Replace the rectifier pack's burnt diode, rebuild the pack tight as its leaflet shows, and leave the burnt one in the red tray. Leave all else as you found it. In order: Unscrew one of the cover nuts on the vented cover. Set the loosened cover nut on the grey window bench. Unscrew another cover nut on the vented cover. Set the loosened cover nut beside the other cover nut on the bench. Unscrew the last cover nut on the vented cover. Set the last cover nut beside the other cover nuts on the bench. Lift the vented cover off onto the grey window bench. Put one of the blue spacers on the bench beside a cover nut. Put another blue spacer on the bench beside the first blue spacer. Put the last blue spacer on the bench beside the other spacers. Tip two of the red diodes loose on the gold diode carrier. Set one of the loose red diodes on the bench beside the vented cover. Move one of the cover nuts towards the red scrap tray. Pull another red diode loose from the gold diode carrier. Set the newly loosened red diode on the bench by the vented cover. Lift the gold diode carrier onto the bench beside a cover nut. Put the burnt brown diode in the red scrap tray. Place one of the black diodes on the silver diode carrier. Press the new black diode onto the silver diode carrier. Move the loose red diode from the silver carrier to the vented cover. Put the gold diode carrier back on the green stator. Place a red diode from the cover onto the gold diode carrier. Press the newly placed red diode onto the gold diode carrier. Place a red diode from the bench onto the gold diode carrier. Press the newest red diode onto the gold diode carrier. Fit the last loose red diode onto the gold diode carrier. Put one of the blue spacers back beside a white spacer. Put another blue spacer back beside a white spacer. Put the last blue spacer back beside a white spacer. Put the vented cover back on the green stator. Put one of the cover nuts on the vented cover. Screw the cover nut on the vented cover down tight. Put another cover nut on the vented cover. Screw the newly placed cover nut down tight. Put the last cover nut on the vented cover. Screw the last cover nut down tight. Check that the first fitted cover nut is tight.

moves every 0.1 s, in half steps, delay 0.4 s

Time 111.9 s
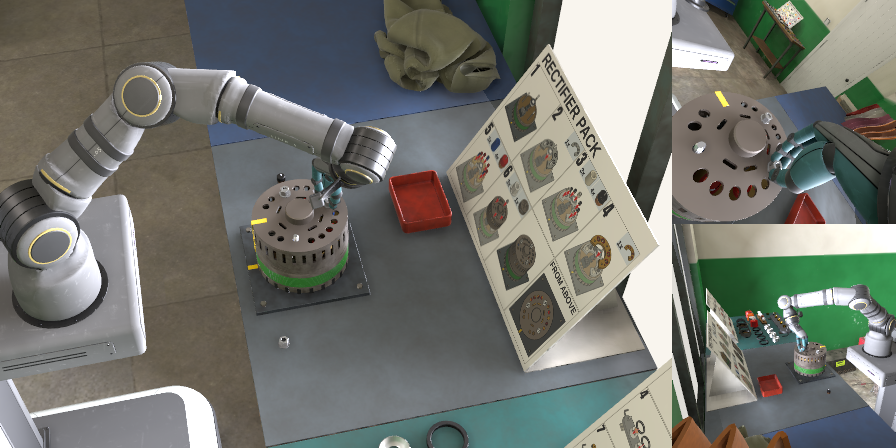C549 R488786506499600500451500587006t512530604i521548605m506550605e429731504

Ri497495499m499492498
hold
Rt501507497i498498498m500495497
R502500502t501501497i499504498m501501497
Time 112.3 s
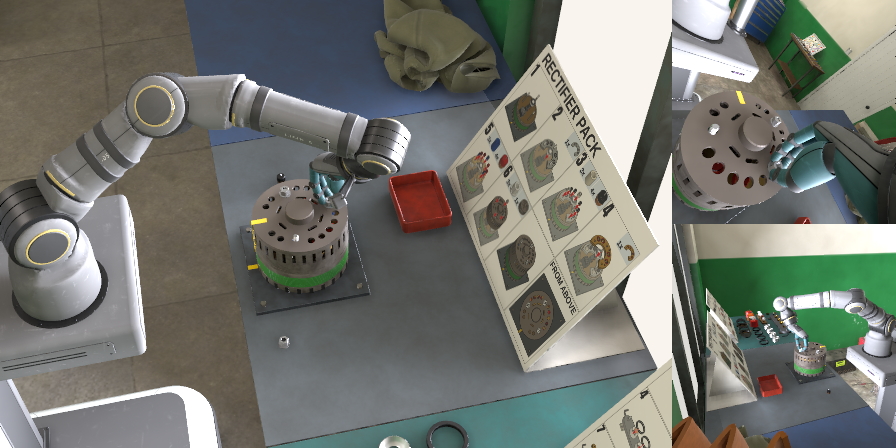C549 R488786506499600500434500575006t511530604i521548605m505550605e432734503

Rt501499497i499506498m501503497
Rt501498498i499506499m500504498
Rt501497500i500504500m500504500
Rt501497500i501503501m500504502
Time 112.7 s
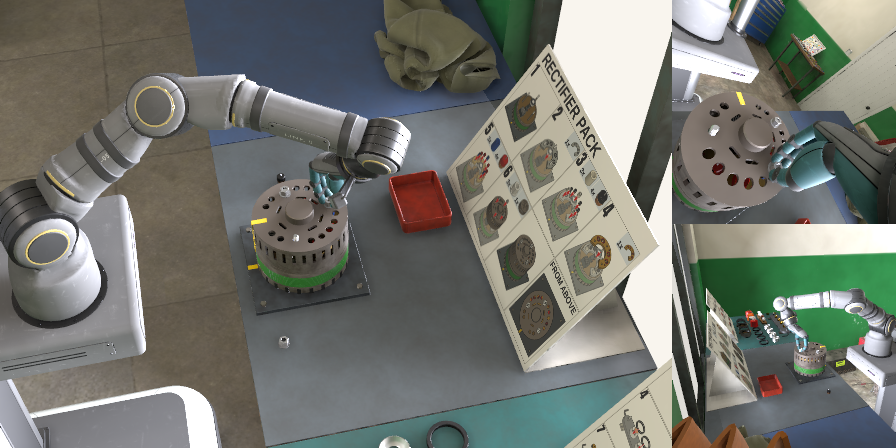C549 R488786506499600500434499575006t511530605i519549605m505549605e432734503

Rt500496501i502501501m500503502
Rt500496502
Rm500501501
hold
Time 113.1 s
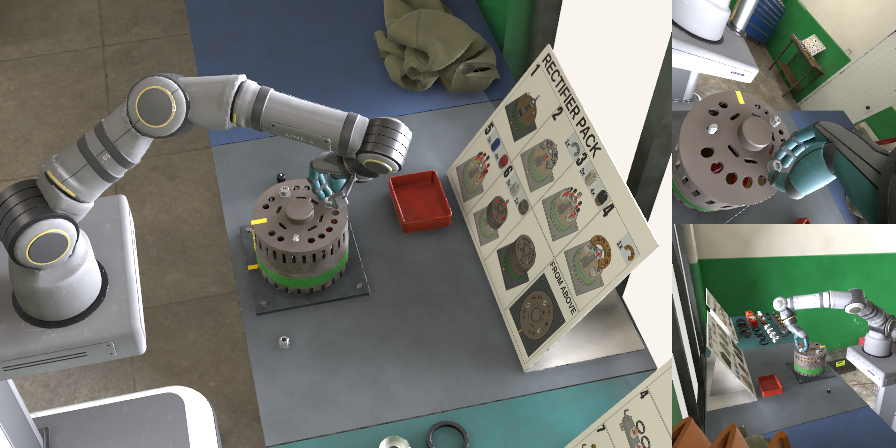C549 R488786506499600500434499575015t513527603i518555604m505553603e432734503

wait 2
R500494498500506500500
R500488498500514500500
R500484498500526500500
R500484498500540500500
R500488500500568498500
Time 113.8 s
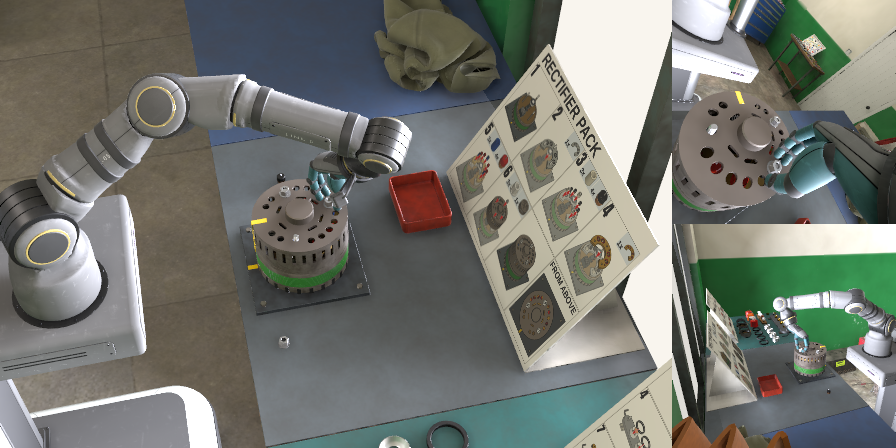C549 R488786506498600500434499576021t513523605i520556605m505556605e432734503

R500494500500594498500
R500496498500612500500
R500498496500618500500
R500498496500618500500
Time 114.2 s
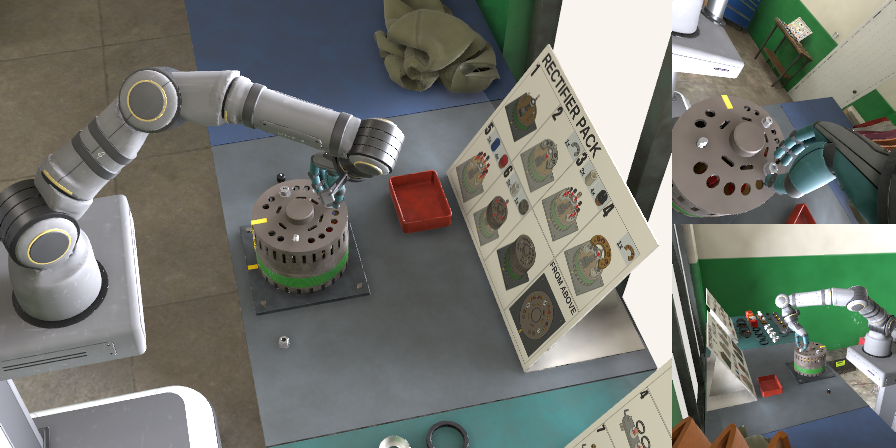C549 R488784506499600500450500587021t513523605i520556605m505556605e430732503

R500498498500618500500
R500500498500618500500
R498500498500618500500
R498500498500618498500
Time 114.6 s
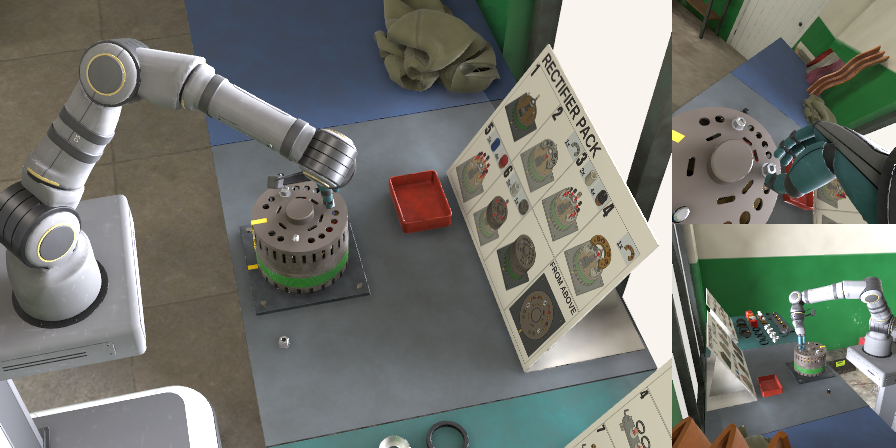C549 R489783506499600500519500598021t513523605i520556605m505556605e418722507

R500498498498618498500e428556598
R502496500498618498500
R502496502498616498500e463618612
R502498502498616498500
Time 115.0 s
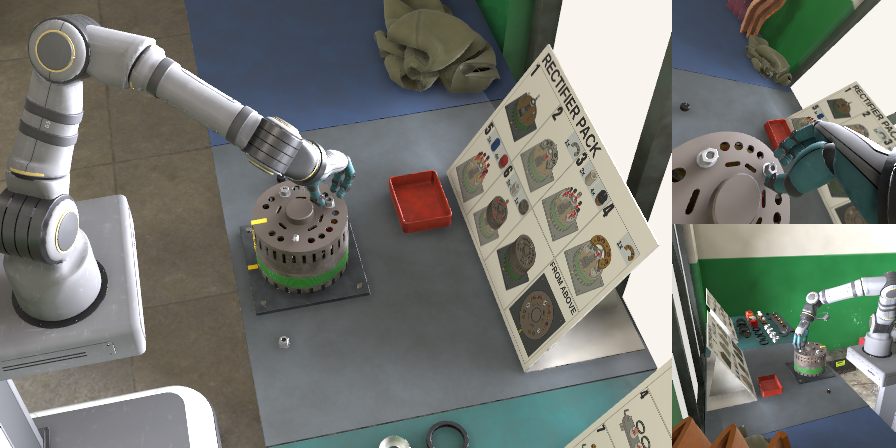C549 R489783505499600501581500558021t513523605i520556605m505556605e401717514

R502502502498618500500e505616568
R502504502500620500500e520574534
R502502500500620500500e535532509
R502500498500620500500e554512495
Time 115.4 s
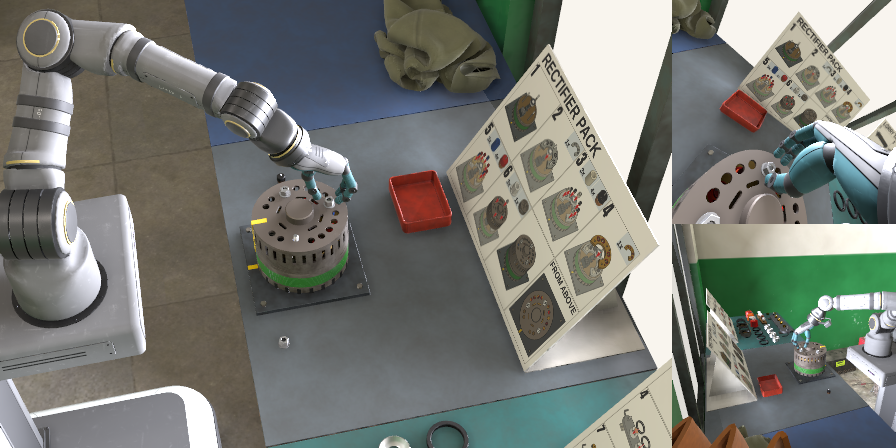C549 R489783504500600501599500487021t513523605i520556605m505556605e390730532

R502498498498620500500e573508485
R502498498498620500500e588504473
R502500500500616498500e595502462
R502502498500592498500e581496462
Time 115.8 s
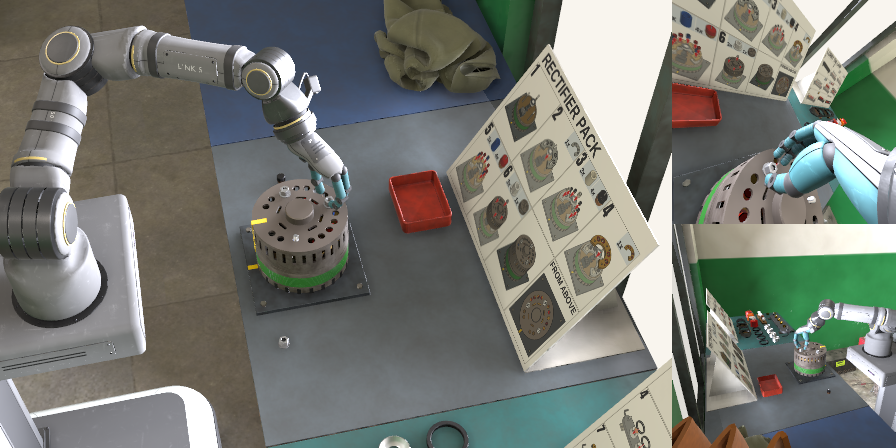C549 R488783504501600501563500422021t513523605i520556605m505556605e392745540

R500506498500566500500e559494466
R500510498502540502500
R500512498502524500500e522496484
R502512498502512500500
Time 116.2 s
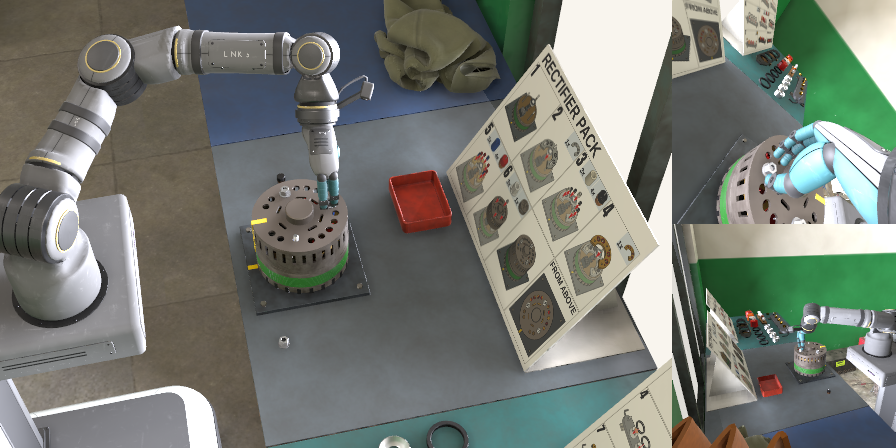C549 R488783504502600499487499401021t513523605i520556605m505556605e411746534

R502508500
hold
R500502500
hold
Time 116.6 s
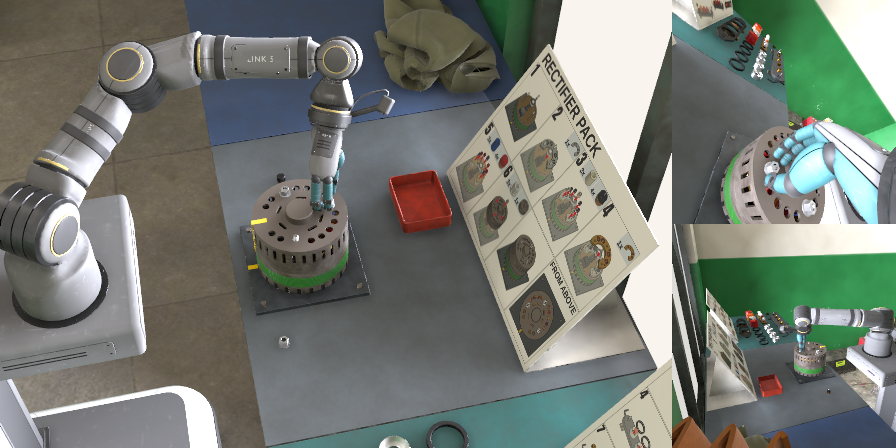C549 R487785504501600499468499405021t513523605i520556605m505556605e416746531

R500500498
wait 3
Rt500504500i500498501m500497500
Rt500506500i500496501m500495500
Rt500506500i500495500m500495500
Ri500495500
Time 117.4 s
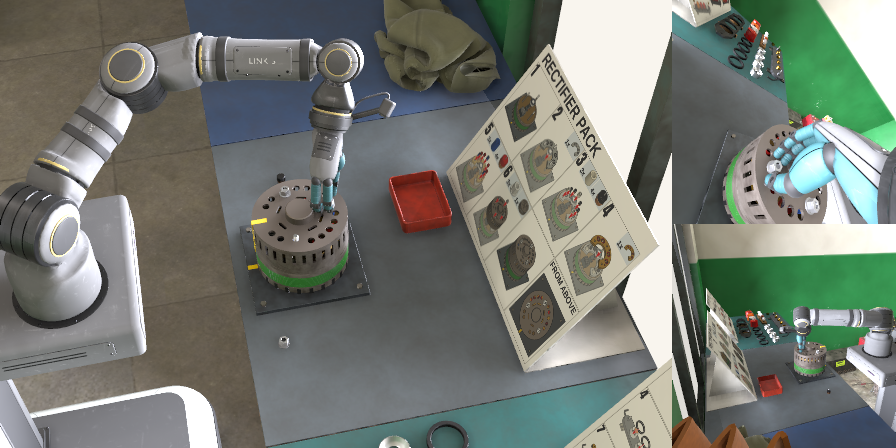C549 R487786505501600499467500405021t513523605i520556605m505556605e416746531

Rt500506498i499495499m500497499
Rt501513495i499493497m500494497
Rt501515495i499492497m500493497
Rt501513495
R500498496
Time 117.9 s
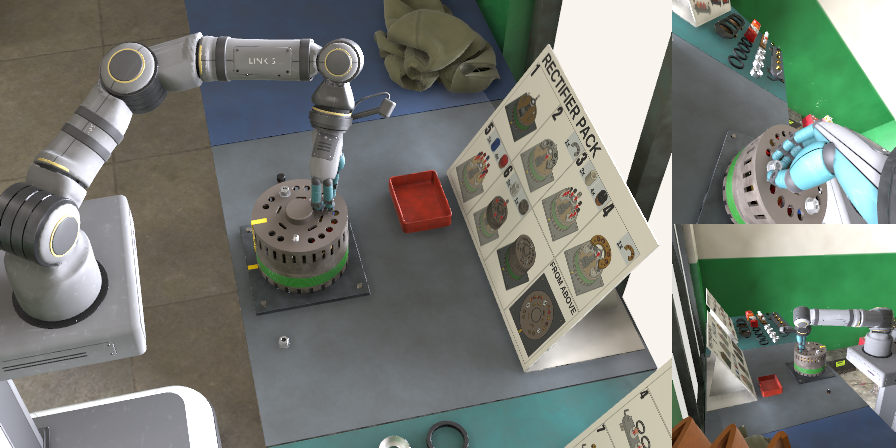C549 R487786505501600499467500405010t513528605i520551606m505551605e416746531

Ri498494498m499495498
hold
Rt501514495
Rt502516494i498493497m500495497
Rt502518493i498492497m500494497
R500498496500498500500i498491497
R500498496500488500500
R500498496500474500500
R500498496500456500500
R500498496500442500500
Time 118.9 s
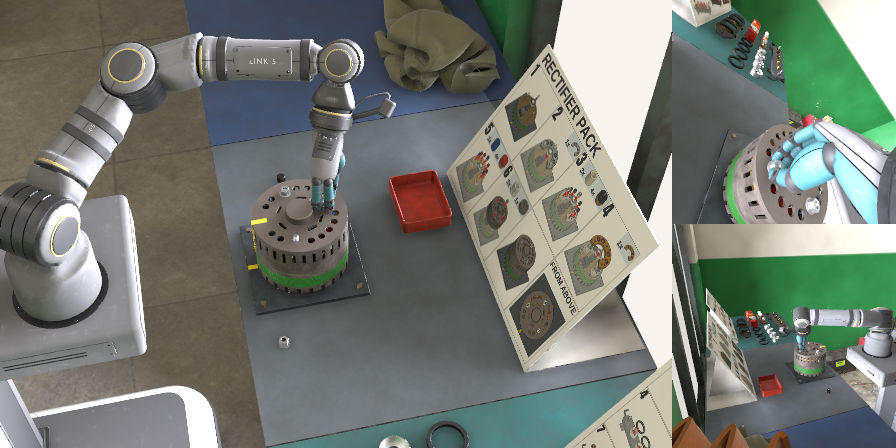C549 R488786505501600499468500405005t513531604i520549605m505548604e416746531

R500498496500434500500
R502498496500432500500t501516494i499493497m500495498
R502498496500432500500t501518493i499492497
R502500496500432500500
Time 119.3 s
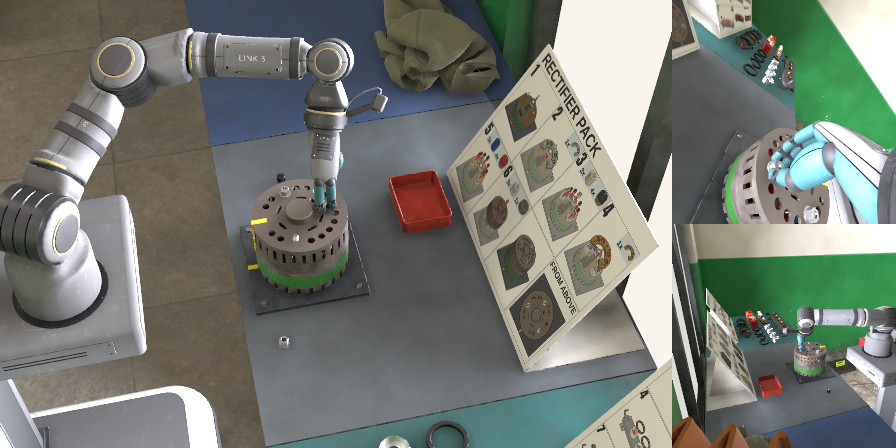C549 R488786504501600499486500401005t513531604i520549605m505548604e412744533

R502500496500432500500t502517493i498493497
R502500496500432500500
R502498496500432500500t501516494i498494498
R502498496500432500500
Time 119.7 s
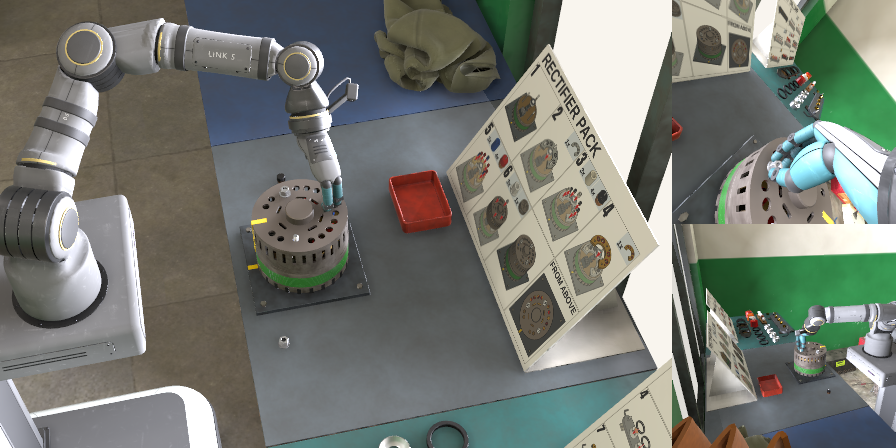C549 R488786504501600500529500404005t513530604i520548605m505548604e401739535

R502500496500432498500t501518493i499492497
R504500496500432498500
R504500496500432500500t501516494i498493497
R504500496500430500500
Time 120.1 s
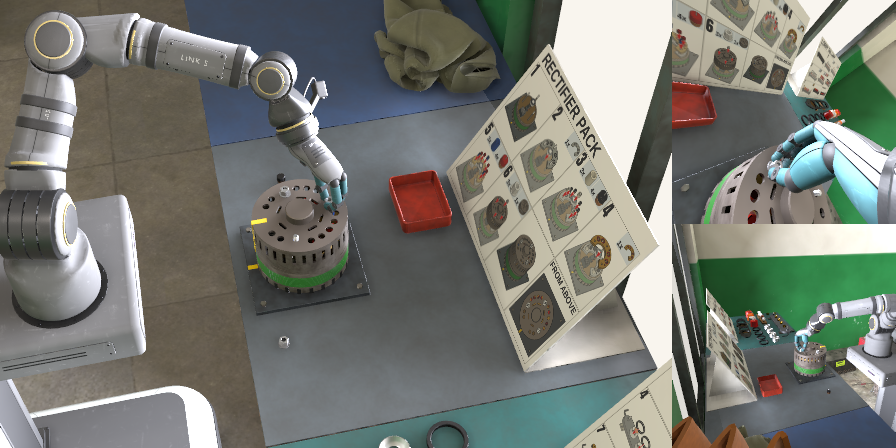C549 R488786504501600501571500430005t513530604i520549605m505548604e390727529

R504500496500430500500
R504500496502432500500
R504502498502432502500t500517493i499492497m500496498
R504500498502432502500
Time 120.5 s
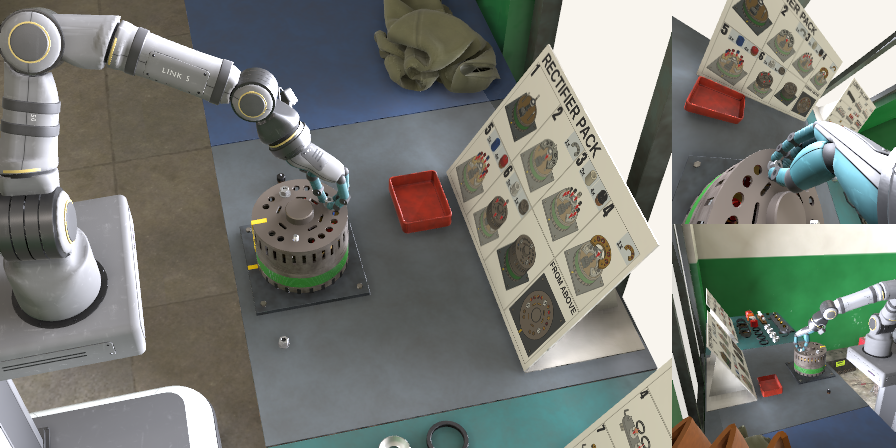C549 R488786504501600500592499462005t513530604i520548605m505547604e388718519

R504498498500432500500t499519492i499491497
R504498498500432500500
R504498498502430500500e526502499
R506498499502430500500
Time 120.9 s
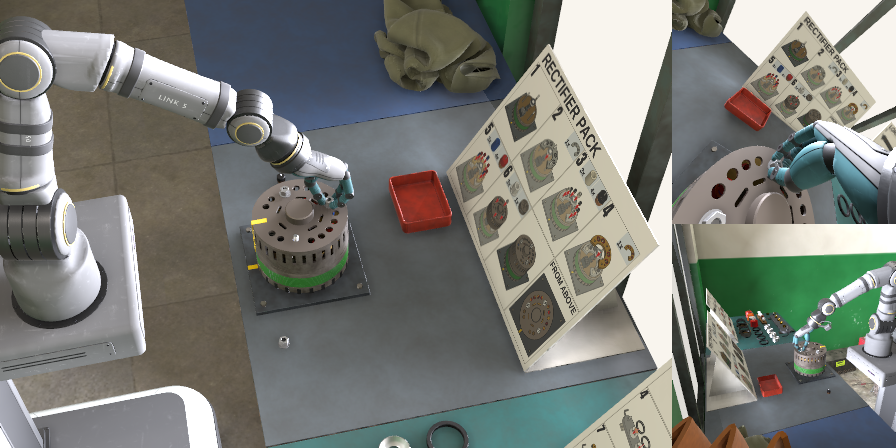C549 R489786505500600501599500510005t514531604i520549605m505547604e392707493

R506500499502430500500t500517493m500495498e540514540
R506500501502430500500e547524551
R506498501502430500500t500516494e554530553
R504498502502430500500e559536546
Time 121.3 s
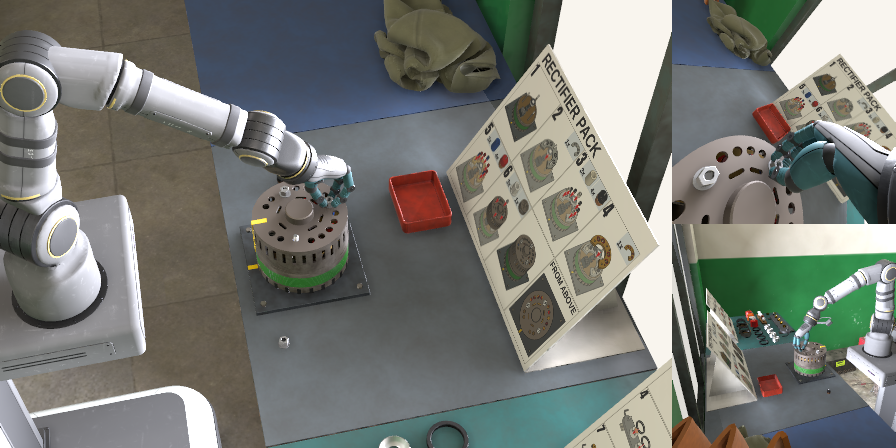C549 R489786505499600500586501552004t513532604i521549605m505548604e396707490

R504500502502432500500t500515494i497493497m500496498e563540542
R504500502502432500500t500514494m500497498e564544536
R504500502502430500500t500512496i498494498m501497499e563548530
R504500502500430500500t500512495e563552526
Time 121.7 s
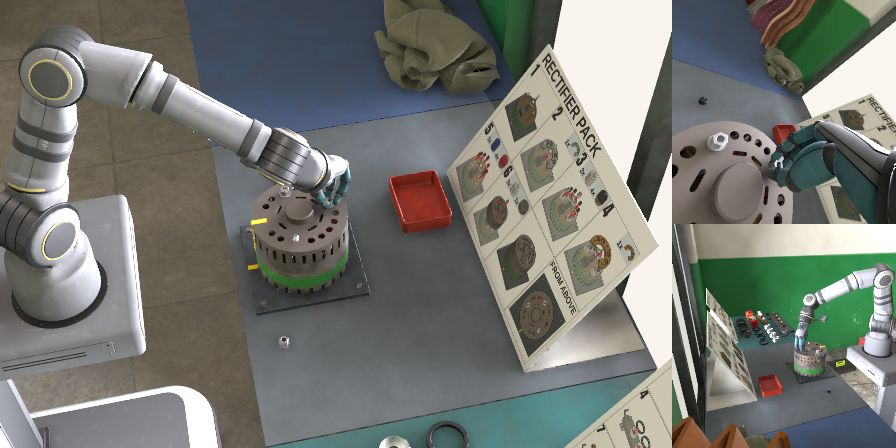C549 R489786505499600500560500580004t512531604i521548605m505547604e403710496

R502500502500430500500t501515494i498492497m500496498e558552518
R502500502500430502500m500496498
R500500502500430502500t500514495
R502500502500430502500
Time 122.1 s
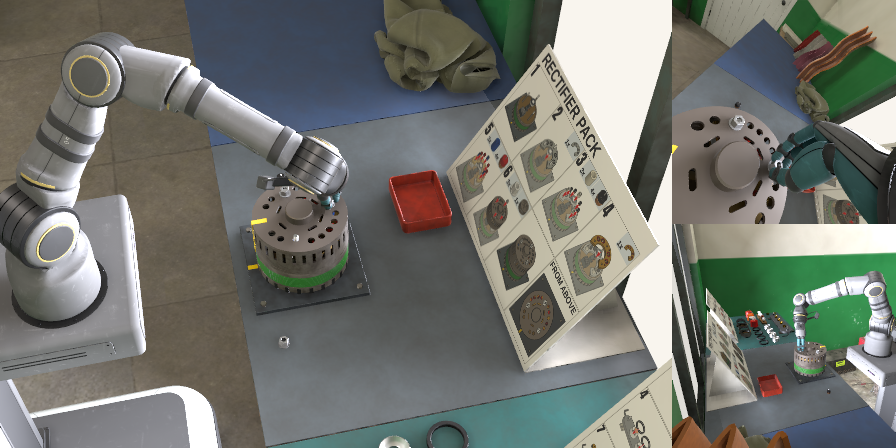C549 R489786505499600500520500598005t512531604i520549605m505548604e414717503

R500500502502432502500t500515494
R500500502502434502500
R500500502500444500500
R500500502500456500500
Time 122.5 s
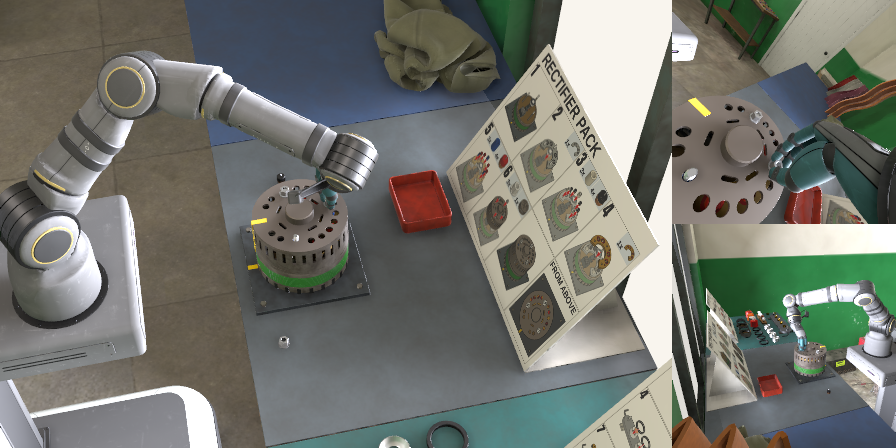C549 R488786505499600499476500597004t513531604i520549605m505548604e424726505

R498500502500474500500
hold
hold
hold
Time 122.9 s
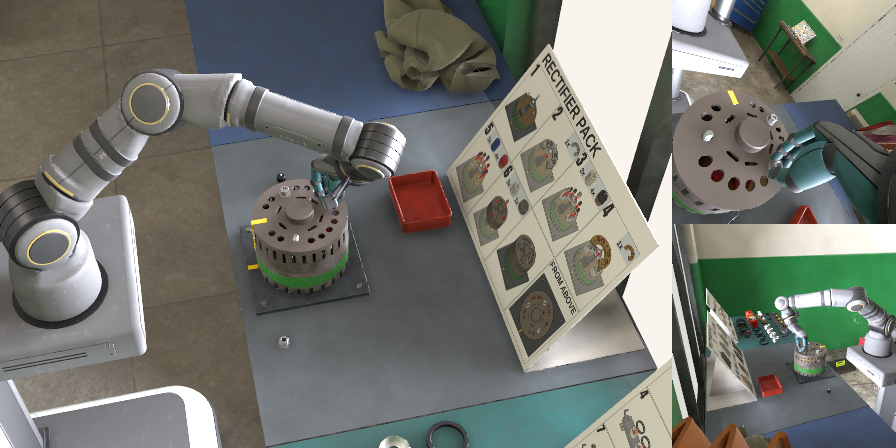C549 R488786506499600499441500581004t513531604i520549605m505548604e430732503

Rt500508497i499496498m500498499
Rt501500500i500500501m500499500
Rt500499500i500501500m500501500
Rt500499500i500502500m500502500
Rt500499499i500502499m500504500
Rt500498500i500503500m500504501
Rt500495500i500505500m500507501
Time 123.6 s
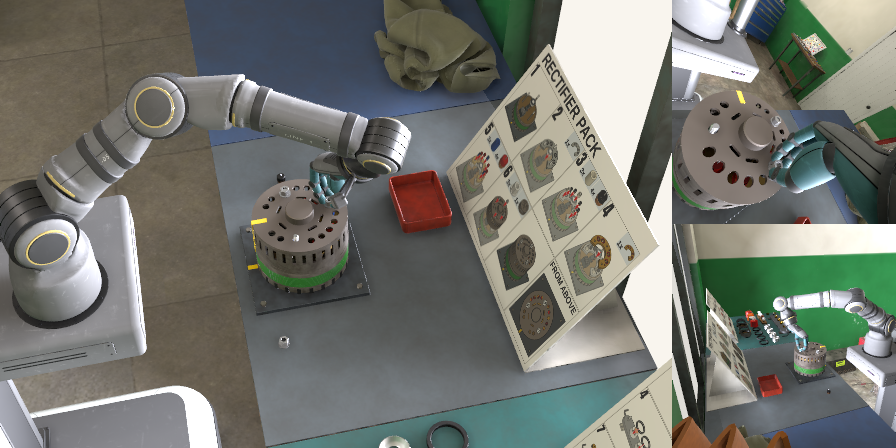C549 R488786506499600499434500575005t513530604i521549605m505548604e432734503

Rt500494500
Rm501503500
Rt500498500i499501500
hold
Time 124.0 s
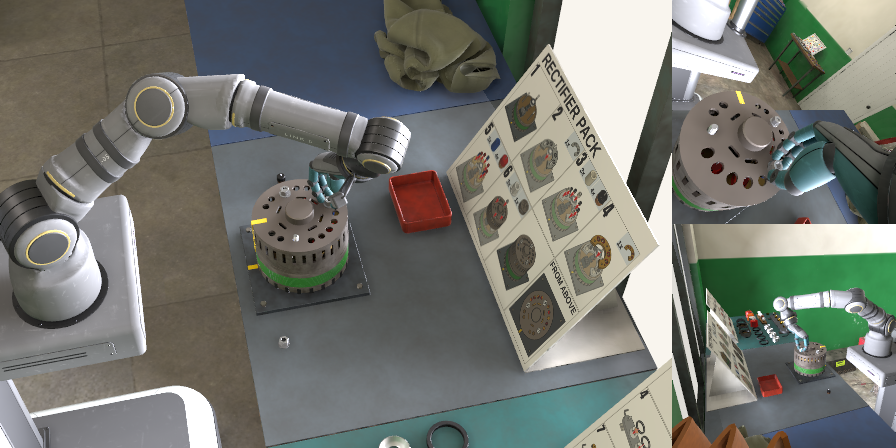C549 R488786506499600499434500576011t513528604i521552605m505551604e432734503

hold
Rm500501500
hold
hold
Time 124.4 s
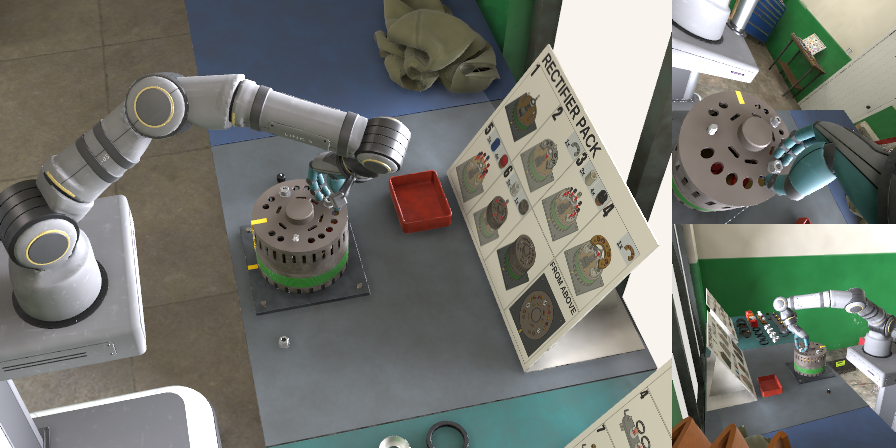C549 R488786506499600499434500576021t513522604i520556605m506556605e432734503

R500494500500506500500
R500488500500514500500
R500482498500526500500
R500482498500540500500
R502488498500568500500
R502494498502594500500
R500498496502612500500
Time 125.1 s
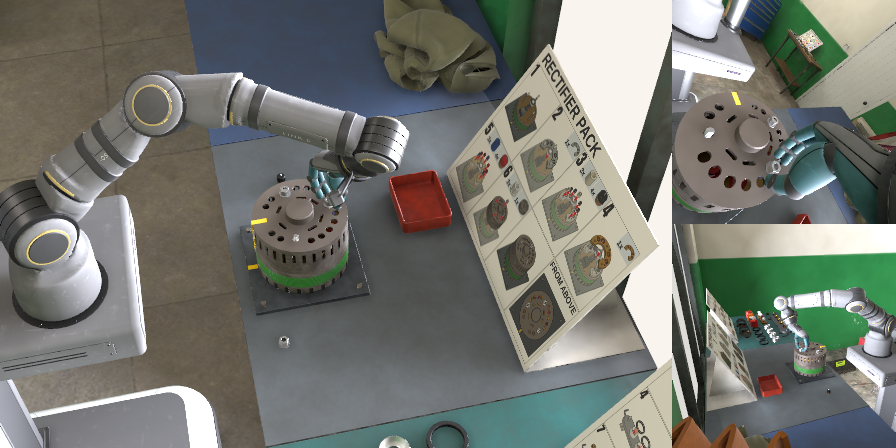C549 R488785506499600499439500579021t513522604i520556605m506557605e431733503

R498498496500616500500
R498498498500618500500
R500500498500618500500
R500500498500618500500
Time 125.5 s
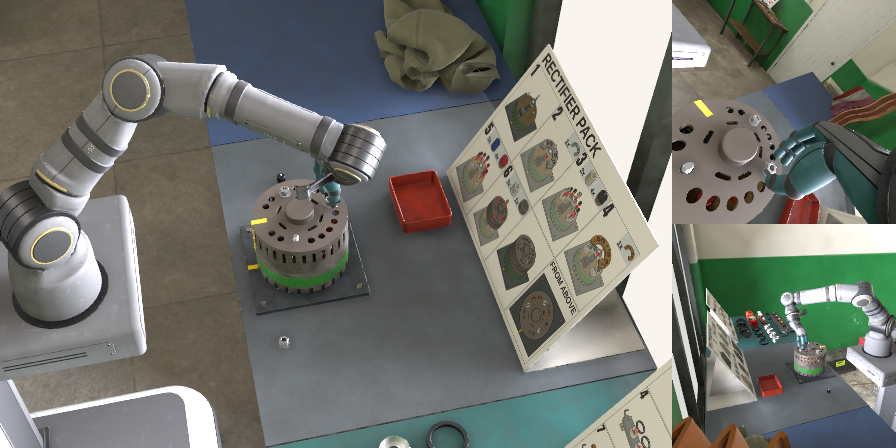C549 R489783506499600500481500598021t513522604i520556605m506557605e425727504

R500500498500618500500
R500500498498618500500
R500498498498618498500e428550600
R500496500498618498500
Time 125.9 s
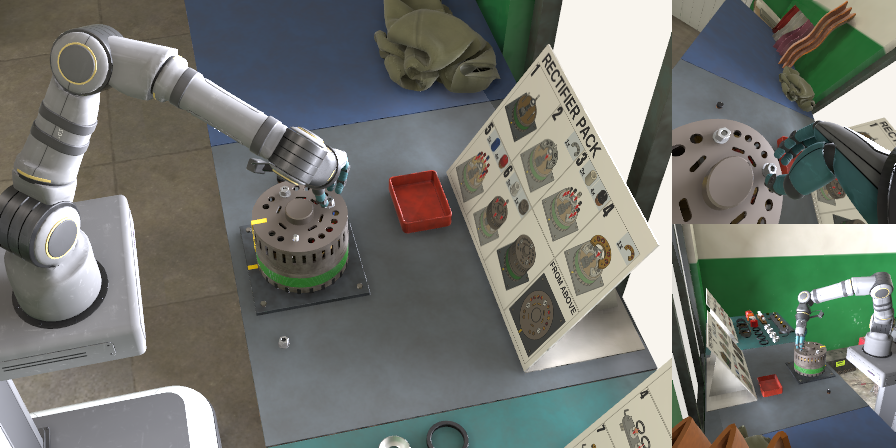C549 R489783505499600501554500584021t513522604i520556605m506557605e409717508

R500496502498618498500e462616618
R502498502498618498500
R502500502498618500500
R502502500498618500500e522588540
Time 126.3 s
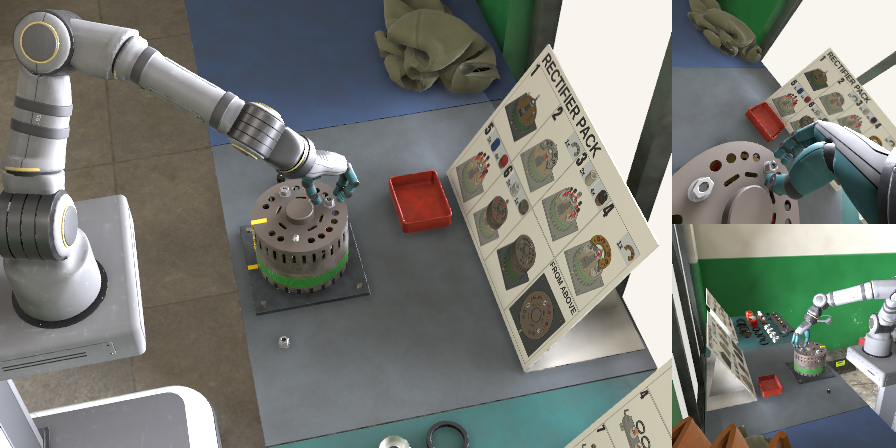C549 R489783504499600502599500514021t513522604i520556605m506557605e391723525

R500504500500618500500e537540510
R502500498500620500500e554508493
R502498498500620498500e573500483
R504498498498620500500e590506475
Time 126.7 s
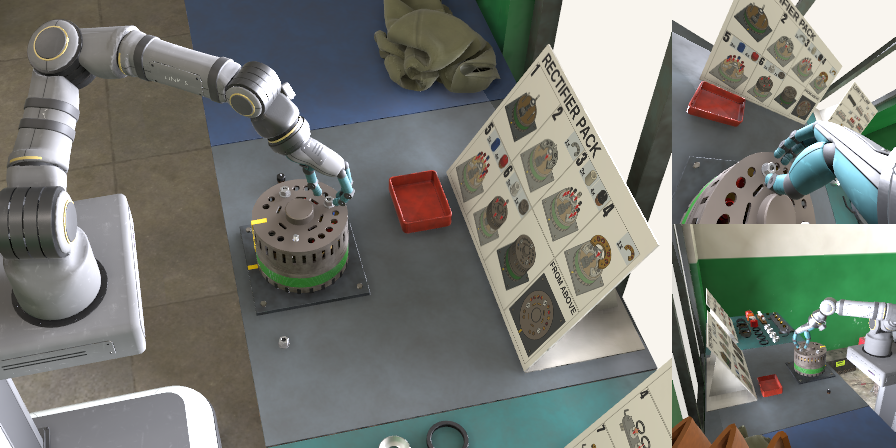C549 R488783504500600501582500443021t513522604i520556605m506557605e391745540

R502500500498616500500e597506464
R502504498500592500500e583500461
R502506498500566500500e557494466
R500510498502540500500
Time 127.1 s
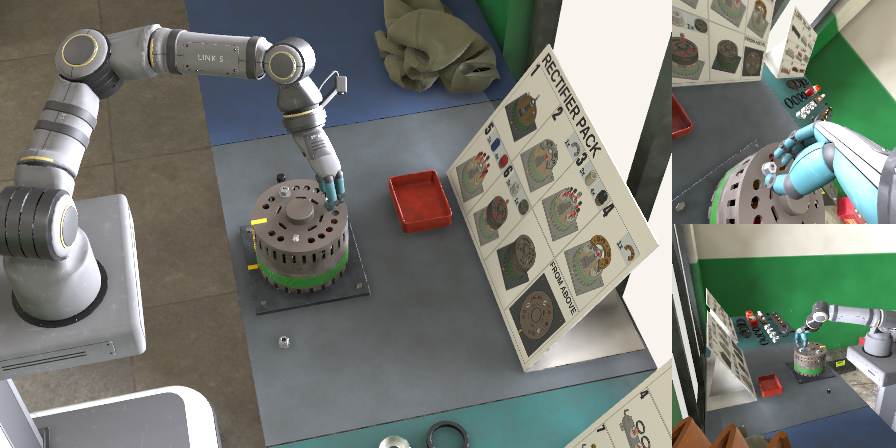C549 R488783504501600500529500404021t513522604i520556605m506557605e398746539

R500512500502524500500e520494484
R500512500502512500500
R502508500e503490492
hold
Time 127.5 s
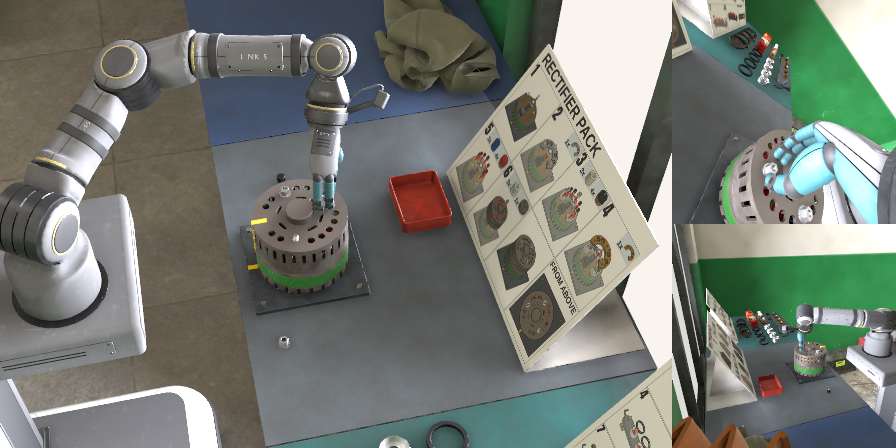C549 R487784504501600499475499403021t513522604i520556605m506557605e413746533

hold
hold
hold
Rt500502500i500498500m500498500
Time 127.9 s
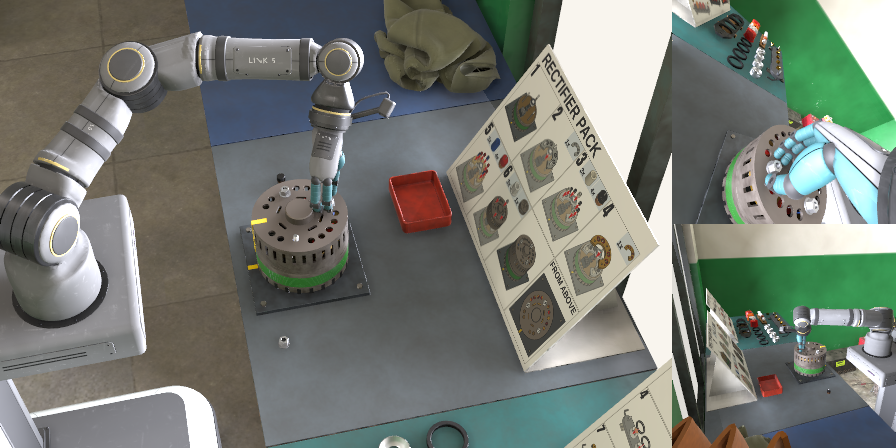C549 R487786505501600499467500406021t513522604i520556605m506557605e416745531

Rt500504500i500496500m500496500
hold
Rt500504500i500496500m500496500
Rt500503500i500496500m500496500
Rt500503500i500496500m500496500
Rt500503500i500501500
Rt500504499i500498499m500499499
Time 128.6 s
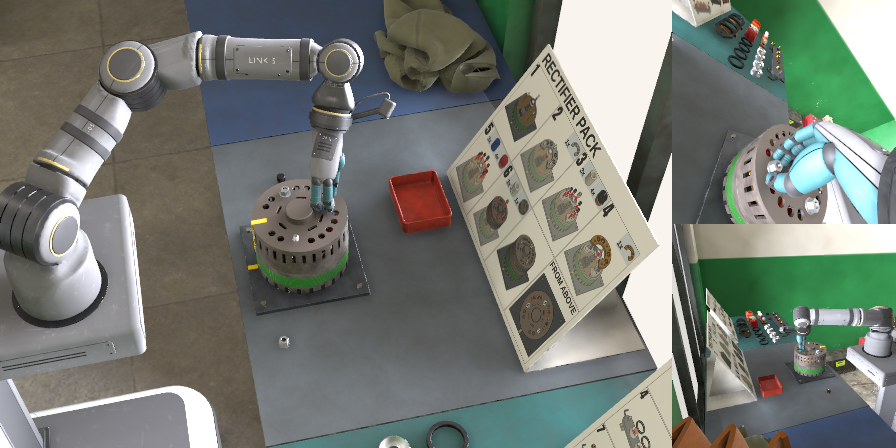C549 R487786505501600499467500405015t513525604i520553605m506553605e416745531

Rt500508497i499496498m499497498
Ri499495498
Rt501509497i499494498m500496498
R500498496t501510496i499494498m500496498
hold
Rt501511496i499494498m500495498
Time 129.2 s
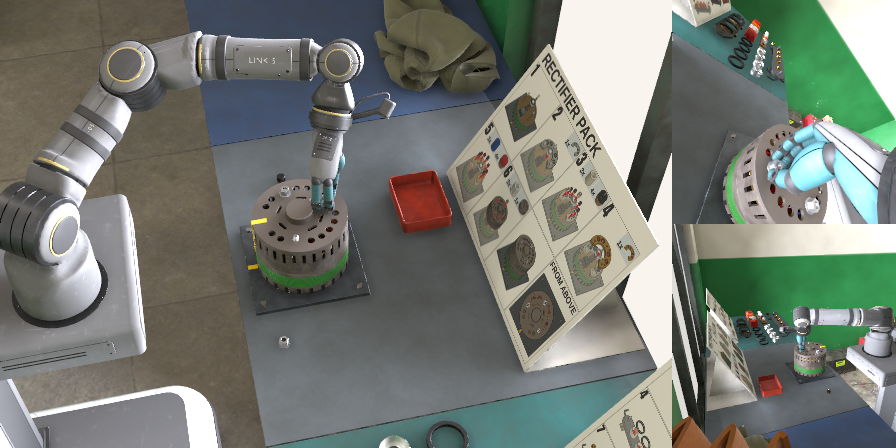C549 R487786505501600499467500405008t513530604i520550605m505550604e416745531

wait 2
R502498498500488500500
R502498498500474500500
R500498498500454500500
R500498498500442500500t501512496
R500498498500434500500t501511497
R502498496500432500500
R502498496500432500500t501512496
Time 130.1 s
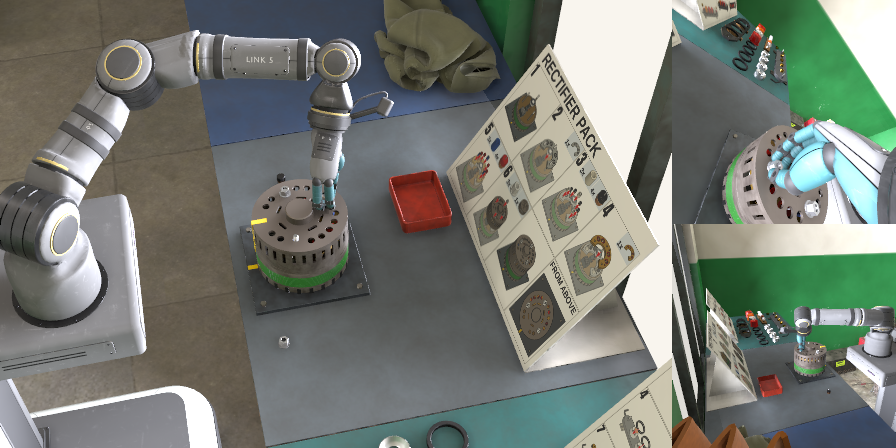C549 R488786504501600499477500403007t513530603i520549604m505549604e412743532

R502498496500432500500t501514495i498494498m500494498
R500498496500432500500t501516494i498493498
R500498496500432498500t501517493m499493497
R502498498500432498500t501518493i499491497m499493497
